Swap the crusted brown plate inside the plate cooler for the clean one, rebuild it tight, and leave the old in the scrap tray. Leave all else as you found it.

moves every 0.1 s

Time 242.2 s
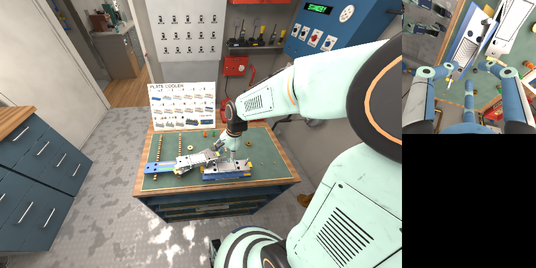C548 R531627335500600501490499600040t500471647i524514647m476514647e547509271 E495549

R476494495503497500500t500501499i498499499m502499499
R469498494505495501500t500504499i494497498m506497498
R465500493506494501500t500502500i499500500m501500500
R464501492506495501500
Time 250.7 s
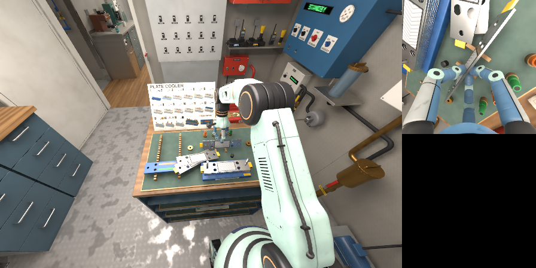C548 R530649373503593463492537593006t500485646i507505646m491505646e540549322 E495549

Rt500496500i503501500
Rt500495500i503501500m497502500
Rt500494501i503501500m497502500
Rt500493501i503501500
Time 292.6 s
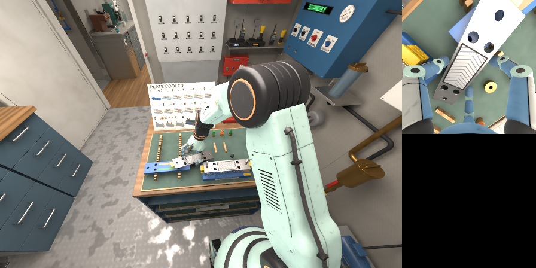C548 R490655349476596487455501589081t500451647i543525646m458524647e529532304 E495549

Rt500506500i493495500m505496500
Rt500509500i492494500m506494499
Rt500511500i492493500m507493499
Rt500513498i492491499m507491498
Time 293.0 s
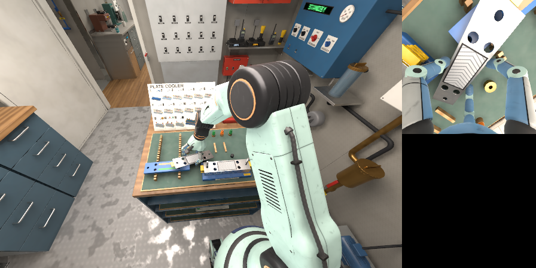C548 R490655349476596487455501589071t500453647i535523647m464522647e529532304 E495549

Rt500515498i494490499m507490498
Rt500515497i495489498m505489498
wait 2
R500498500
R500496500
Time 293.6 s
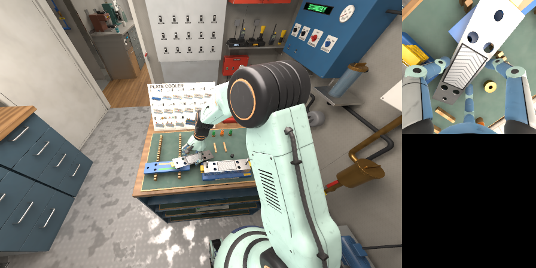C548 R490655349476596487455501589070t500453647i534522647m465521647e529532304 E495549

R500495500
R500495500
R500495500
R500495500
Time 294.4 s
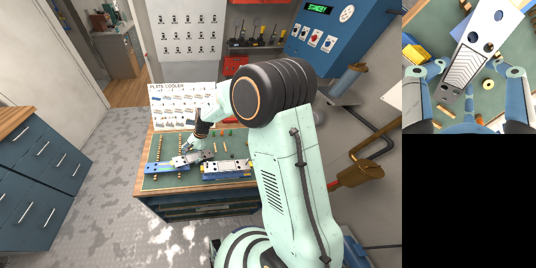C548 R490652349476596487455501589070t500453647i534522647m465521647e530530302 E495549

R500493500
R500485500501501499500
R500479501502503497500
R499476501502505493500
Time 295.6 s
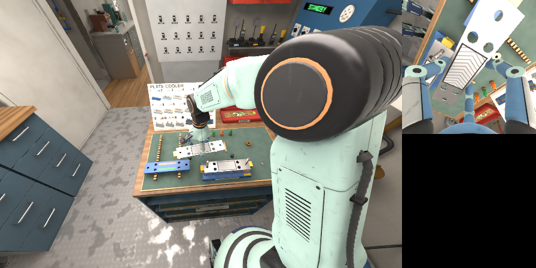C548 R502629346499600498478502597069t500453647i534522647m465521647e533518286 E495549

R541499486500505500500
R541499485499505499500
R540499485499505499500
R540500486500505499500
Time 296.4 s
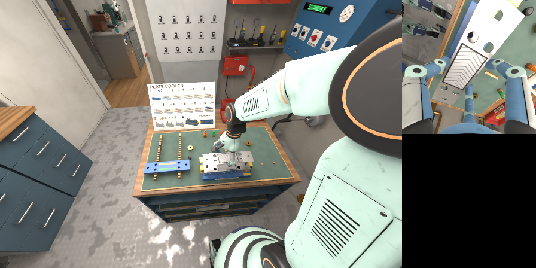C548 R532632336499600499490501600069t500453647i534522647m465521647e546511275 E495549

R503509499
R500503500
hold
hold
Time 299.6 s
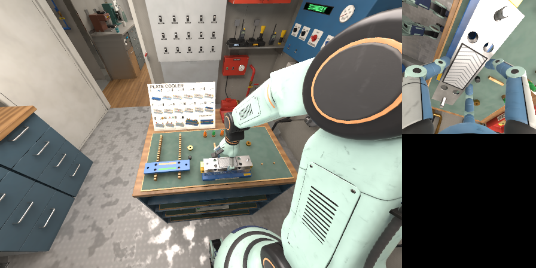C548 R533642336500600498491502600069t500453647i534522647m465521647e545514282 E495549

R500507499
R500506500
R500506500
R500506500
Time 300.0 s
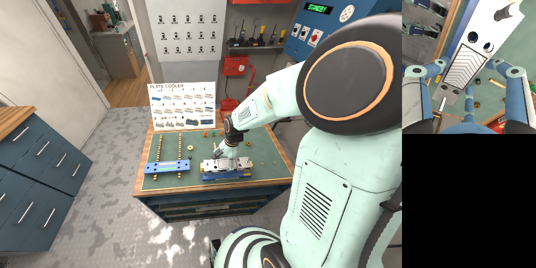C548 R533645335500600498491502600069t500453647i534522647m465521647e545515284 E495549

R500506500
R500506500
R500506500
R500504500
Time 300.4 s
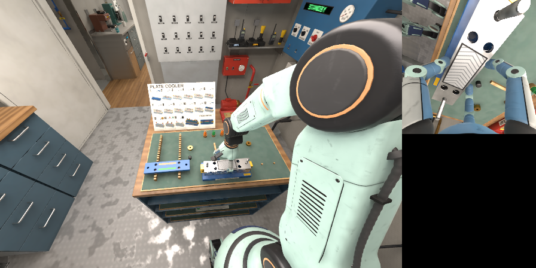C548 R533647335500600498491502600069t500453647i534522647m465521647e544516286 E495549

R500502500
R500501500
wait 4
R500501500t500501500i501500500m499500500
Rt500501500i500500501m500500501
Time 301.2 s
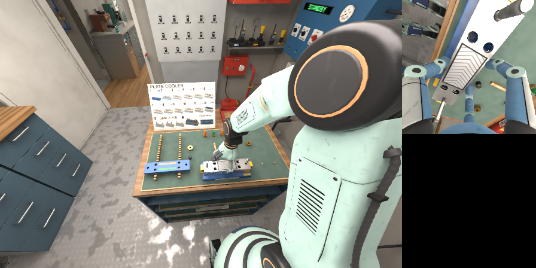C548 R533648335500600498491502600071t500452647i534522647m465522647e544516287 E495549

Rt500498500i502501500m498501500
Rt500496500i503501500m497501500
Rt500491500i513506499m488505499
Ri513505499m488505499
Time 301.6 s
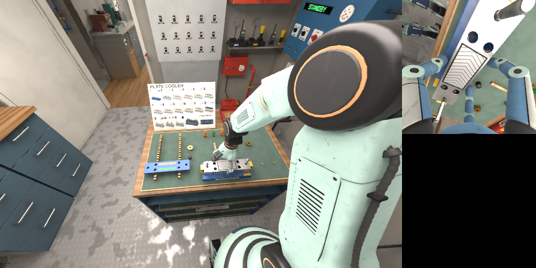C548 R533648335500600498491502600086t500445647i541526647m458525647e544516287 E495549

Rt500499500i509503500m492504500
Ri503500500
hold
Rm501500500
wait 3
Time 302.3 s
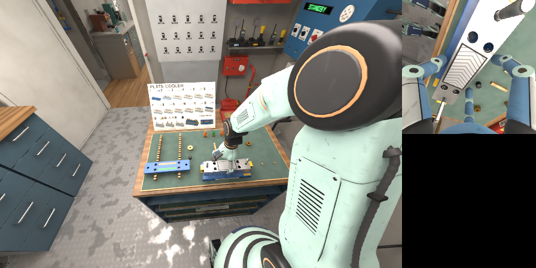C548 R533648335500600498491502600092t500446647i547527647m453527647e544516287 E495549

R500493500m501499500
R500487500t500504500i494497500m506496500
R500483500t500502500i498499500m501499500
R499481500t500505500i494496500m506496500
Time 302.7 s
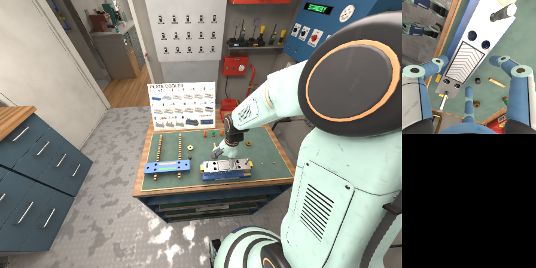C548 R533643336500600498491502600086t500448647i544526647m457525647e545514283 E495549

R497474500t500500499i501501500m498501500
R493470501
R482473501t500498500
R469481501500500500500
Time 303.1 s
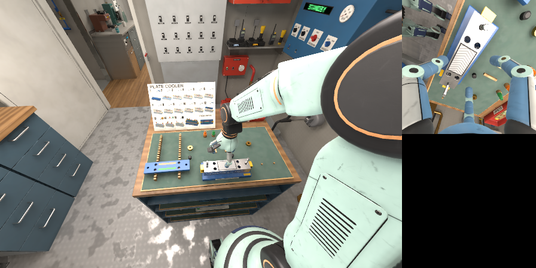C548 R527631336500600498491502600088t500448647i545526647m455526647e545511276 E495549

R458491502
R450498502
R447501502
R446500501
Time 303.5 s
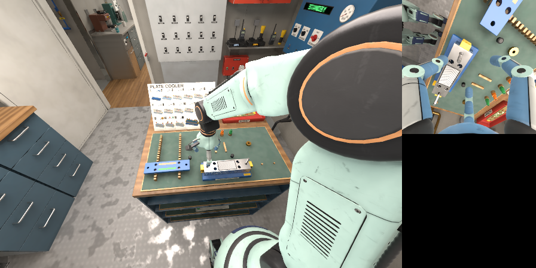C548 R505629336501600498491502600088t500448647i545526647m455526647e538513278 E495549

R447500501501500501500
R447501501
R446501502
R446501502
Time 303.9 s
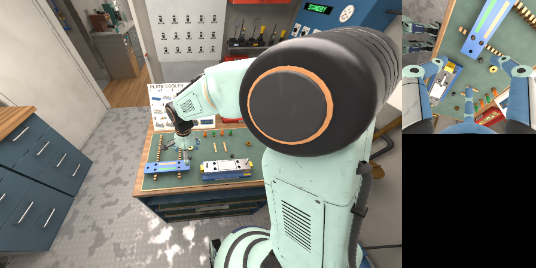C548 R482629337501600499491501600088t500448647i545526647m455526647e528517282 E495549

R447501502
R448502501
R456508501
R467515501
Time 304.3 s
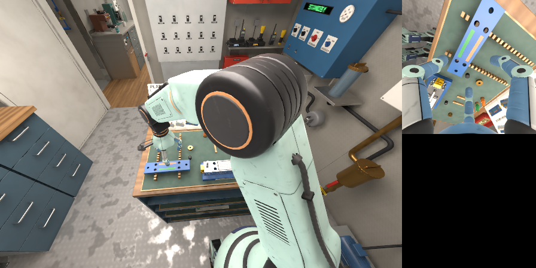C548 R462632338501600499491501600088t500448647i545526647m455526647e516524286 E495549

R480520501
R491521500
R497513500501499501500
R500504500
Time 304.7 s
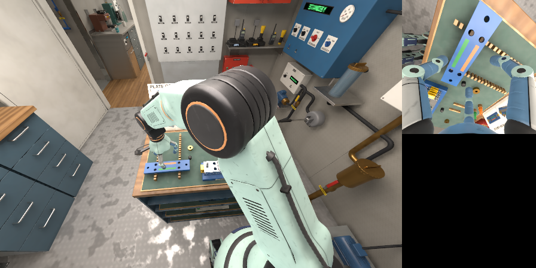C548 R458638338500600499490501600088t500448647i545526647m455526647e510529289 E495549

hold
hold
hold
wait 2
R500511500
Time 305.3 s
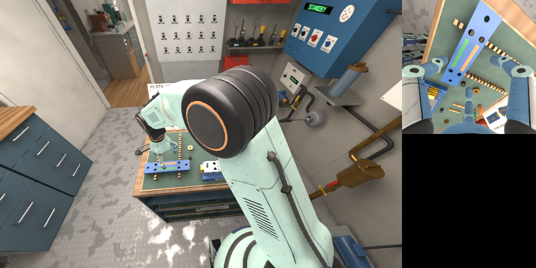C548 R458638338500600500490500599088t500448647i545526647m455526647e511529289 E495549

R500522499
R500526500
R500523500
R500520500
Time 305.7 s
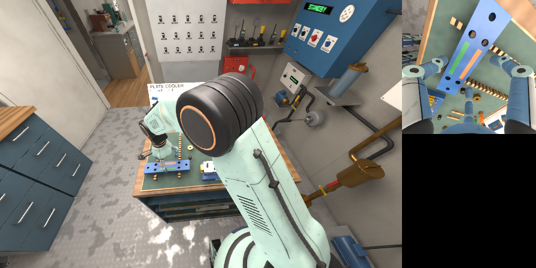C548 R458648338500600499490501599088t500448647i545526647m455526647e508533292 E495549

R500517500
R500515499
R500512500
R500507500
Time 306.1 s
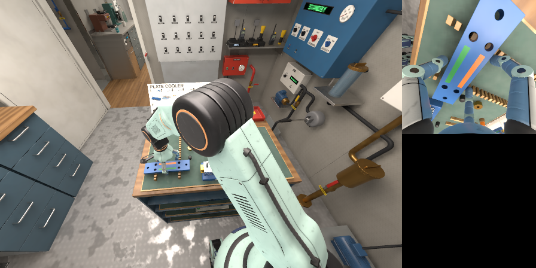C548 R458655338500600500490500599088t500448647i545526647m455526647e505536294 E495549

hold
hold
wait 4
Rt500511500i488493500m513493500
hold
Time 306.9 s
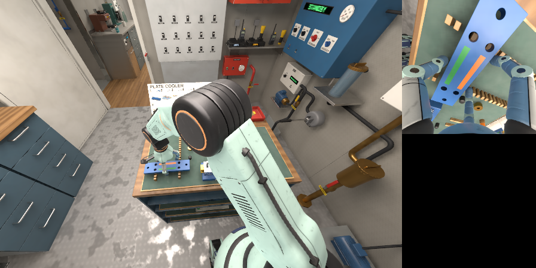C548 R458655338500600500490500599083t500450647i543525647m457525647e505536294 E495549

Rt500509500
R500500500t500513499i491493499m508494500
Rt500518497i489489498m509491499
Rt500523495i488486496m510488497
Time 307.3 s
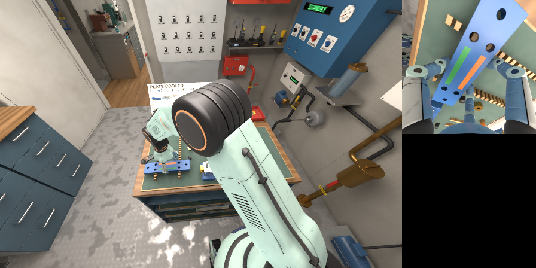C548 R458655338500600500490500599070t500453647i534523647m466522647e505536294 E495549

Rt500527493i488483495m510485496
Rt500531491i489480494m509483495
Rt500533490i490478494m508481495
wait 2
R500498500
R500495500
R500493500
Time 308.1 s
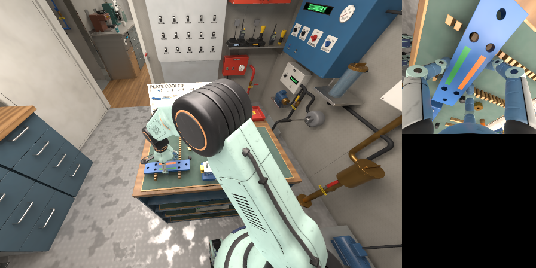C548 R458655338500600500490500599066t500454647i532522647m468522647e506536294 E495549

R500493500
R500495500
R500496500
hold
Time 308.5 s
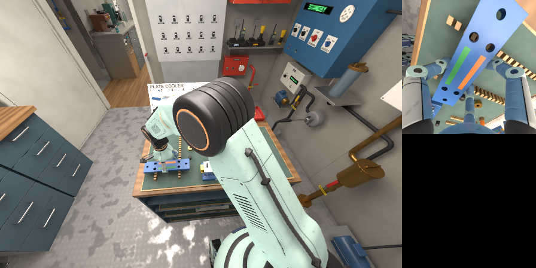C548 R458653338500600500490500599066t500454647i532522647m468522647e506535293 E495549

hold
hold
R500488500
R500477500
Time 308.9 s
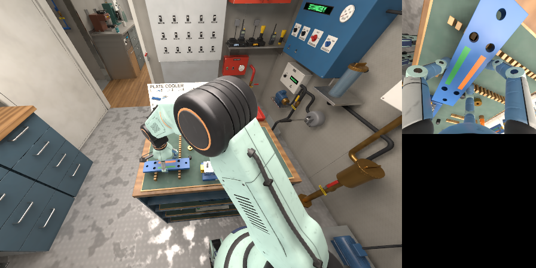C548 R458650338500600500490500599066t500454647i532522647m468522647e507534292 E495549

R500468500
R501465499
R502463500
R504466500
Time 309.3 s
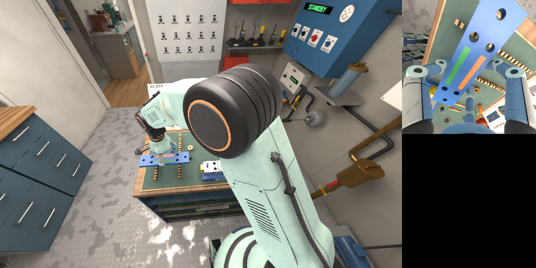C548 R458635338500600500490500599066t500454647i532522647m468522647e511528288 E495549

R511472500
R520479500
R532488499499501500500
R541494499
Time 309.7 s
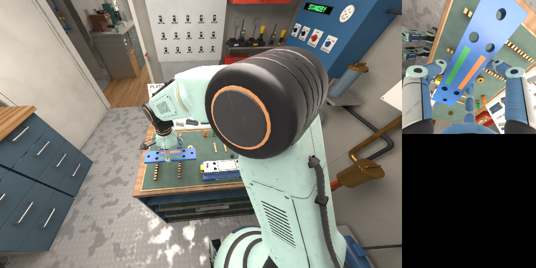C548 R469628337499600499491501600066t500454647i532522647m468522647e519522284 E495549

R545497499
R546498498500500499500
R546498498
R546498499
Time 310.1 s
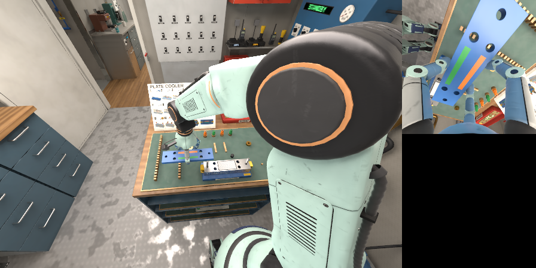C548 R486628337499600500490500600066t500454647i532522647m468522647e529516281 E495549

R546498499
R546498499
R545498498
R546499498
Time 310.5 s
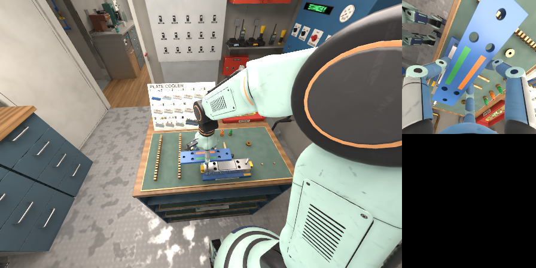C548 R509628336499600500490500600066t500454647i532522647m468522647e538512276 E495549

R546499499
R545499499
R542500499
R539502499500501499500
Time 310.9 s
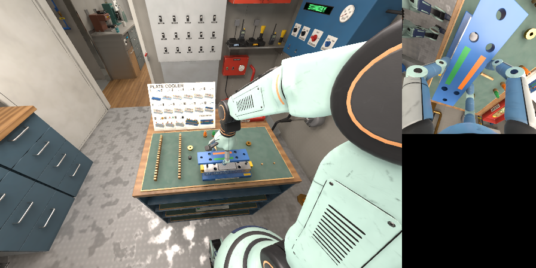C548 R528629335499600500491500600066t500454647i532522647m468522647e545510273 E495549

R525507499
R512510499
R504508500
hold
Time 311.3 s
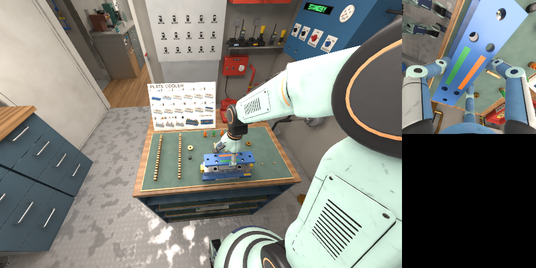C548 R533632335500600499491500600066t500454647i532522647m468522647e547510274 E495549

hold
hold
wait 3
R500500500
R500502499
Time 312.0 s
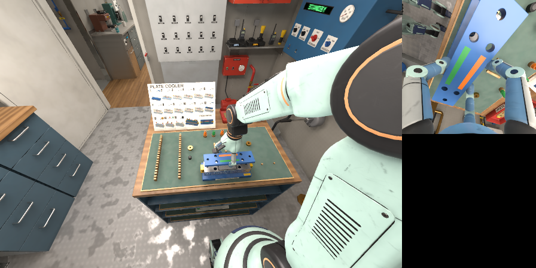C548 R533632335500600500491500600066t500454647i532522647m468522647e547510274 E495549

R500503499
R500502500
R500502500
R500503500
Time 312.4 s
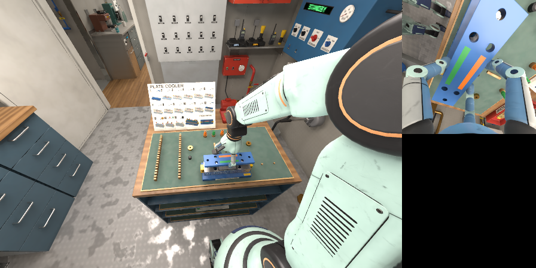C548 R533634335500600500491500600066t500454647i532522647m468522647e547511275 E495549

R500503499
R500502499
hold
hold
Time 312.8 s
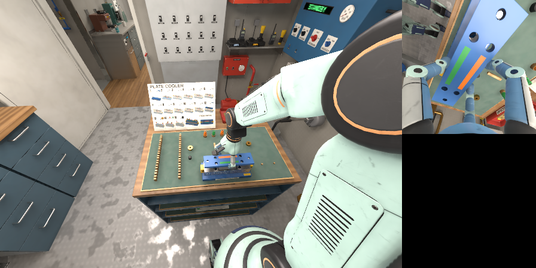C548 R533636335500600500491500600066t500454647i532522647m468522647e546511276 E495549

R500499500
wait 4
R500500500
R500501500
R500502499
R500504499
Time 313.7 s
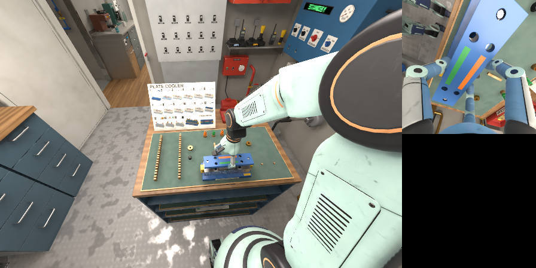C548 R533637335500600500491500600066t500454647i532522647m468522647e546512277 E495549

R500505500
R500506500
R500505500
R500505500
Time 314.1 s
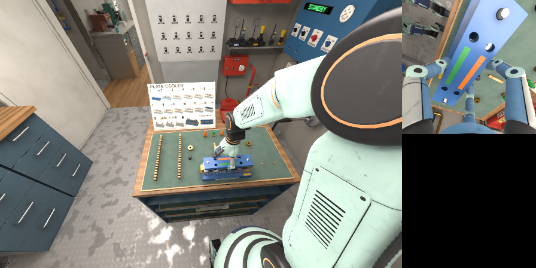C548 R533639335500600500491500600066t500454647i532522647m468522647e546513279 E495549

R500505500
R500506500
R500506500
R500505500
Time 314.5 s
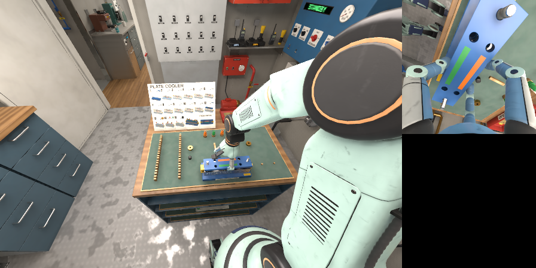C548 R533643335500600500491500600066t500454647i532522647m468522647e545514282 E495549

R500505500
R500505499
R500503499
R500501500
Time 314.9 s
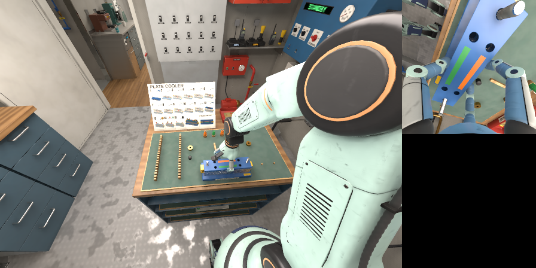C548 R533645335500600500491500600066t500454647i532522647m468522647e545515284 E495549

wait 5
R500500500t500503500i500498500m500498500
Rt500499500i499500500m501500500
Rt500498500i502501500m498501500
Rt500497500i504501500m496501500
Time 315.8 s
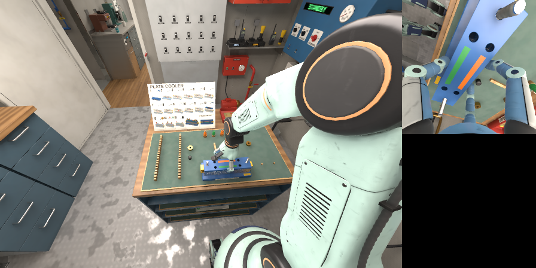C548 R533646335500600500491500600070t500451647i533524647m467523647e545515284 E495549

Rt500491500i513505500m487505500
Rt500491499i515505499m485505499
Rt500497499i510503499m490503499
Rt500503500i503500500m497500500
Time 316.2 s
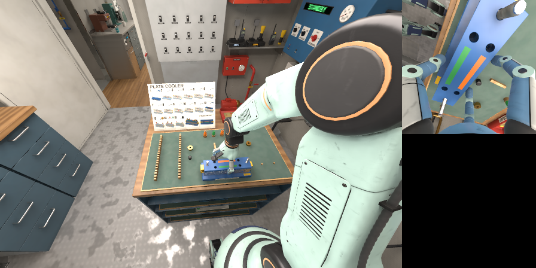C548 R533646335500600499491501600093t500444646i546528646m454527647e545515284 E495549

Rt500504500
Ri499499500m501499500
Ri499499500
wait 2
R500487500t500508500i493496500m507496500
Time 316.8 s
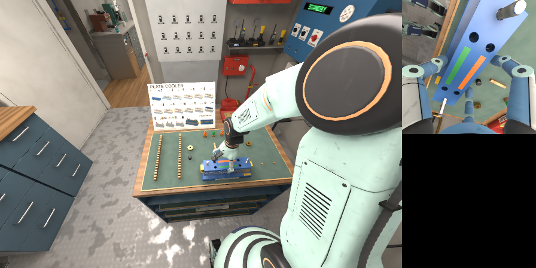C548 R533645335500600499491501600088t500448647i545526647m455526647e545515284 E495549

R500474500t500512500i490494500m510494500
R500468500t500512500i490494500m510494500
R498469502t500512500i490494500m510494500
R488476509t500512500i490494500m510494500
